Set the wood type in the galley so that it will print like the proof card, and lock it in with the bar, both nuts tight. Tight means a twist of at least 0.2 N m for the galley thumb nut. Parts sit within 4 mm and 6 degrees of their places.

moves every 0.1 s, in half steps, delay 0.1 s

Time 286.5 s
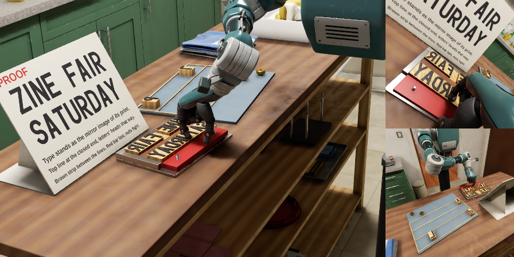C524 R495654580501600501416500555023t516520625i515571625m507545562r490543556l478542551e527594646

Rt500494500i500511501m500499506r501497503l501498503
Ri500511501r500498506l501498505
Ri500510500m500500506r500499504
Ri501508500m500500506r500500503
R498502498i501506500r500501504l500500502
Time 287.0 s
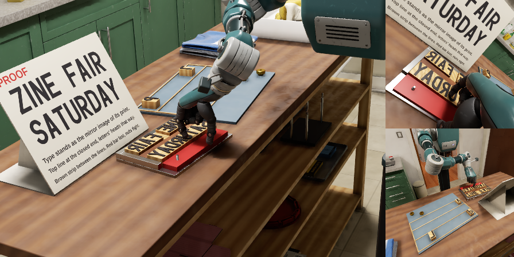C524 R495654580501600502416500555035t515514625i515583625m507544570r490540561l479539556e528594646

R499500496
Ri500502500m500500501r500500502l500500502
Rr500500502l500500502
Ri500499500
Ri500498500r500500501l500500501
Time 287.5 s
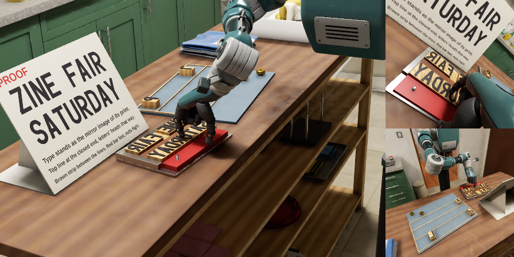C524 R494654580501600501416500555036t516513625i515585625m507543574r490541566l478539559e527594646

Ri500497500
Ri499496500
Ri499496500
R502496498i500496500
R502490498498500502500
R502482500497500503500
R500476498
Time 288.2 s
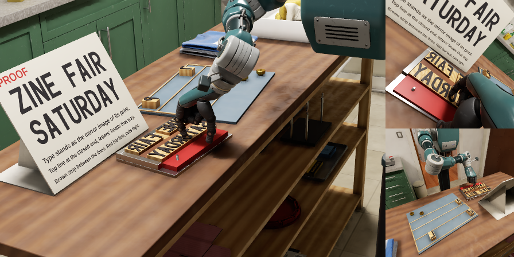C524 R495652580500600500416500555034t515513625i515580625m507544574r490541566l478539559e528594647

R500472498
R499470496e493482503
R500476502500498500500
R502484511500496500500
R504490529500492500500t499502500i500497500
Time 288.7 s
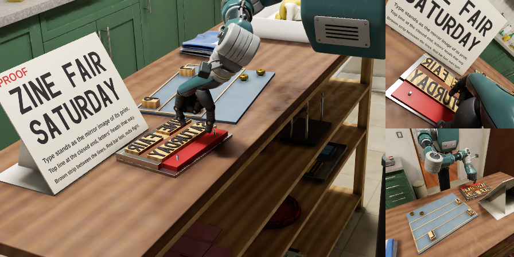C524 R495646581500600500416500554034t515513625i515580625m507544574r490541566l478539559e527590649

R506490548500488500500t500507499i501492499m500500499r500500498l501500499
R508490565500482500500t500502500i500497500m499500500r500499500l501500500e549460574
R507492579500478500500t500499500i500502500r500500501
R510492588500476500500m500500501r500500501l500500501
R514494595500474500500i500502500e606448588
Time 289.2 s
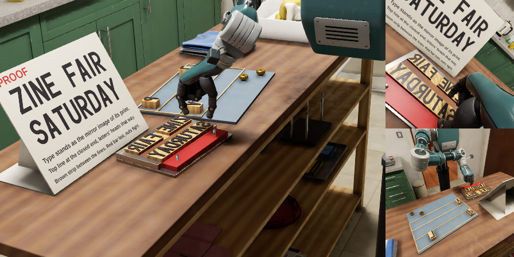C524 R496644598500600500408500540030t515516624i515578625m506543574r490540566l479539559e541581667

R518500598500472500500t500501500i500499500
R520504598500470500500t500501500i500499500
R522504599500472500500t500503500i500498500e631454557
R524498597500472500500t500508499i500493499m500500499r500500498l500500499
R524496597500472500500t500503500i500498500m499500500r500500499l500499500
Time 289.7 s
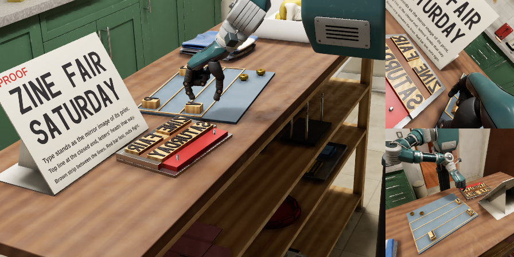C524 R501644624500600500401500516026t515519624i515575625m506544574r490540566l479539559e572569683

R524500597500472500500t500499500i500501500m500500501r500500501l500500501
R526502598500472500500i500502501m500500501r500500501l500500501e605462508
R528500598500472500500
R530498597500470500500t500503500i500498500l500500499
R535502596500470500500t500501500i500499500e579486493
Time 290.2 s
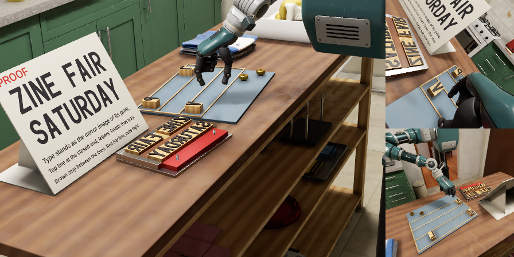C524 R508644649501600500400501491026t515519624i515575625m506543575r490540566l479539560e597560685

R537502594500472500500i500499500
R540502589500474500500
R539498584502474500500e552506489
R544498579500472500500
R547500578500470500500
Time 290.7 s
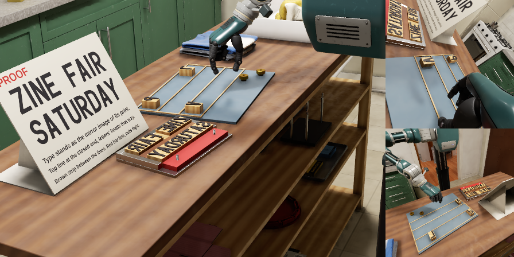C524 R517645672501600500405500469025t515519624i515575625m506543575r490540566l479539559e612561683

R545506573500470500500
R543512565500474500500
R539516556500478500500
R533516546502482500500
R523518534502486500500
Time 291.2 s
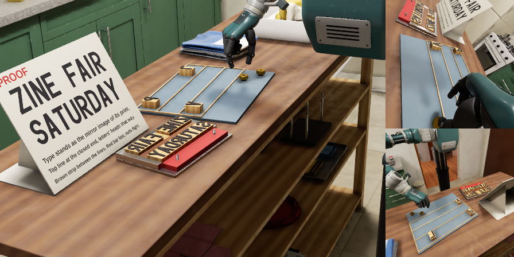C524 R527648689500600499413500450025t515519624i515575625m506543575r490540566l479539559e616562682

R514518519
R507518508
R502520500
R501518496
R501514496
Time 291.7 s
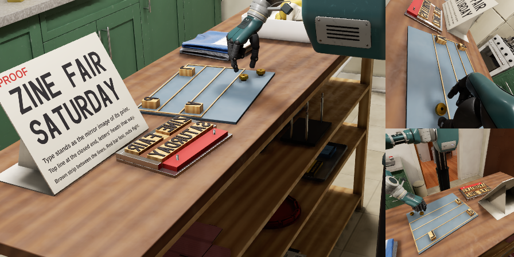C524 R529653692500600500415500447025t515519624i515575625m506543575r490540566l479539559e614564682

R500504498500500500500
R500500498
R501498496
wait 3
R500502498
R498508498500498500500
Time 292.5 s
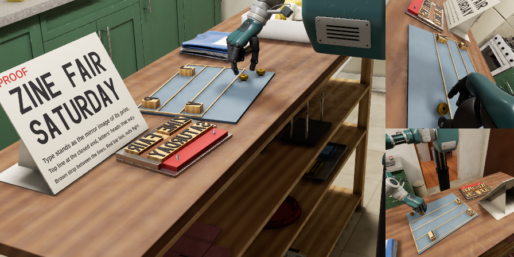C524 R529654692500600500415500447025t515519624i515575625m506543575r490540566l479539559e613564682

R498512498
R497514495
R498512498
R498510498
R500506498
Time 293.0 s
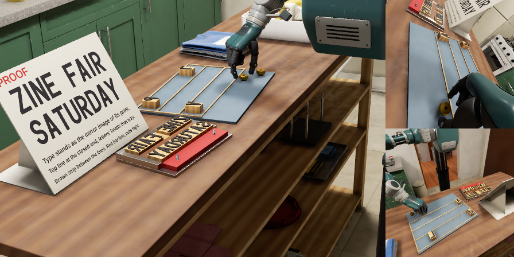C524 R528657692500600499416500446025t515519624i515575625m506543575r490540566l479539559e611565683

R501504496
hold
hold
hold
Rt500505500i500495500
R500498498
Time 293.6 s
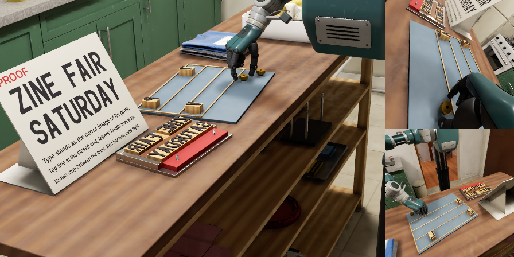C524 R528658692500600499416500446023t515520624i515573626m506543575r490540566l479539559e610565683

Ri500495500
Rt500504500i500495500
Rt500504500i500495500
Rt500504500i500494500
Rt500504500i500494500
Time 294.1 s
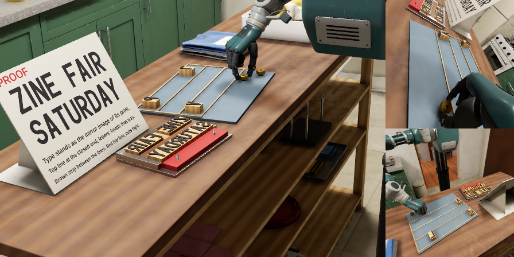C524 R528658692500600500416500446013t515526624i516566626m506543575r490540566l479539559e610565683

Rt499500500i500498500
Rt500506499i500493498m500500499r500500499
Rt501513496i502487495m500500497r500500497l500501498
Rt502518495i503484494l501500497
Rm500500497r500500497l501501497
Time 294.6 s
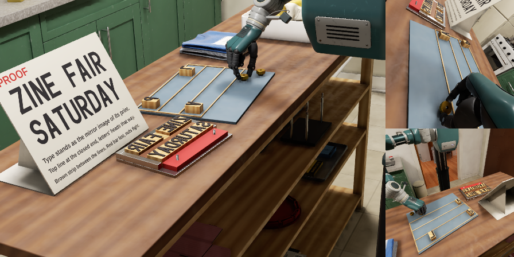C524 R528658692500600499416500446011t515528624i516563625m506544572r490540564l479539557e610565683

Rt502518495i502484495m500500497r500500497l501501498
Rm500500497r500500497l500500498
Rm500500497r500500497l500500498
hold
Rm500500497r500501497l500501498
hold
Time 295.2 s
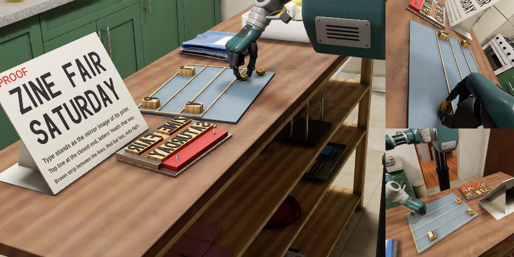C524 R528658692500600499416500446010t515528624i515563625m506544568r490540559l479540554e610565683

Rm500500497r500501498l500501498
hold
Rm500501498r500501499l500501499
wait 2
R500494498m500500499r499501499
R500490498
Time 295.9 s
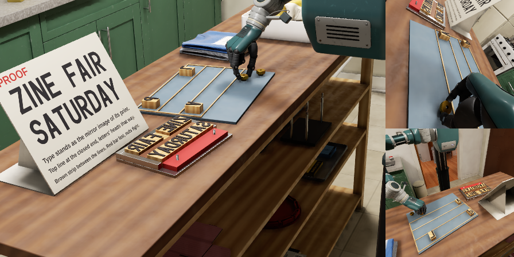C524 R528658692500600499416500446011t515528624i515563625m506545563r490542556l478542551e610565683

R500486498
R500486498
R501484496
R501480496e502490500
R501472496
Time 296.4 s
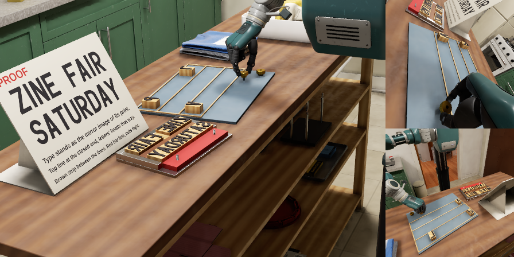C524 R528655692500600500416500446011t515528624i515563625m507545563r490542556l478542551e612564683

R501468496
R496472489500498500500
R490478479500496500500
R481484465500492500500
R472486451500488500500
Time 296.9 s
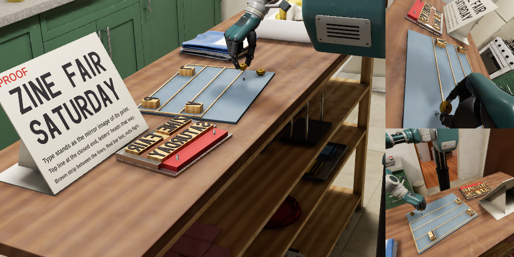C524 R526649689500600499417500444011t515528624i515563625m507545563r490542556l478542551e613562683

R463486435500484500500
R457484423500482500500
R455486416500480500500e457494511
R454488412500478500500
R454492410500478500500
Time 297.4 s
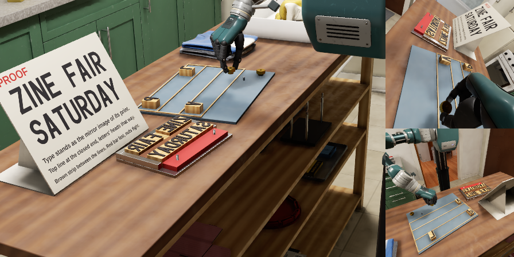C524 R516646671500600500427500432011t515528624i515563625m507545563r490542556l478542551e604561685

R456494409500478500500
R457498407500478500500e433496506
R460498403500478500500
R461500406500480502500
R465500408500480502500e431498497
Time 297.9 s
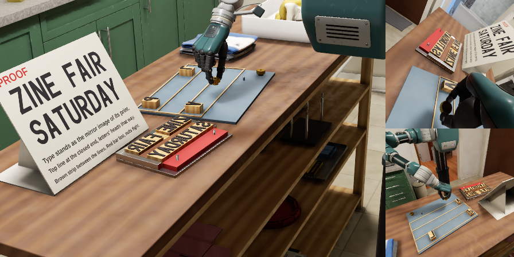C524 R505645648500600500441500419011t515528624i515563625m507545563r490542556l478542551e587561686

R467502409500478500500
R467502405500478500500
R470500401500478500500e423502487
R473494400500478502500
R472492402500478502500e419496476
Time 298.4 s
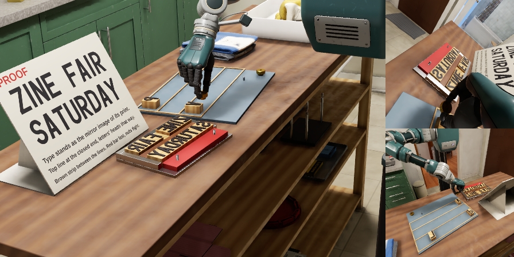C524 R497646625500600500458500409011t515528624i515563625m507545563r490542556l478542551e567560682

R472492402500478500500
R475494400500480500500
R475496396500478500500e418502462
R477496397500478502500
R479496397500478502500
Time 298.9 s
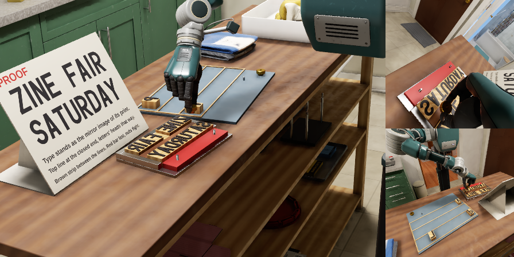C524 R490645600500600500476500403011t515528624i515563625m507545563r490542556l478542551e546559673

R482498396500480500500e424508447
R481502398500480500500
R481506400500480500500e430512438
R486510405500480500500
R487512417500482502500
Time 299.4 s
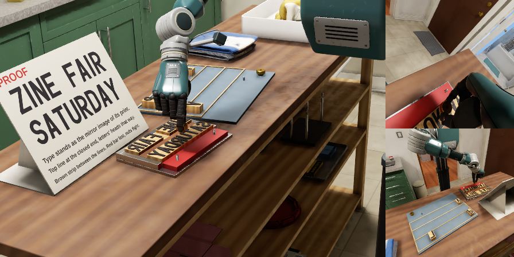C524 R485646575501600500493500400011t515528624i515563625m507545563r490542556l478542551e527562658

R490516432500486502500
R492518451500490502500
R495516466500494500500e480516471
R498516481
R500514492
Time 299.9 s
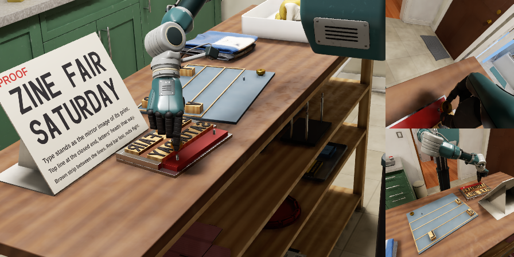C524 R483650564501600500502500400011t515528624i515563625m507545563r490542556l478542551e521567649

R502514498
R502510498
hold
hold
hold
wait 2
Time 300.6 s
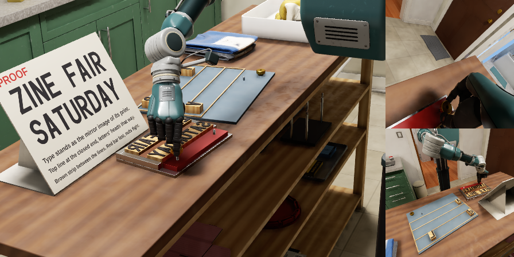C524 R483652564500600500502500400011t515528624i515563625m507545563r490542556l478542551e521568648

R500500498
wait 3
R502502498
R503504497t503518495
hold
R501504496
hold
R501504496
